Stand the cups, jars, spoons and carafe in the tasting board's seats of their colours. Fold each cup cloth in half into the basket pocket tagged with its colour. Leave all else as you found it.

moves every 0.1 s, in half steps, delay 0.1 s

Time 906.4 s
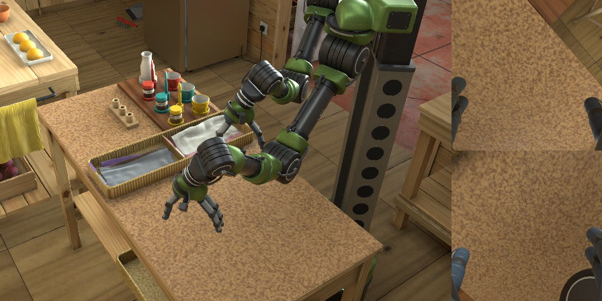C538 R519747574501600493599500517126t500425645i512574647m488574646e567737647 L487754500505600499404505526126t500575645i512425646m488426646e549744552

hold
hold
hold
R502498502
done
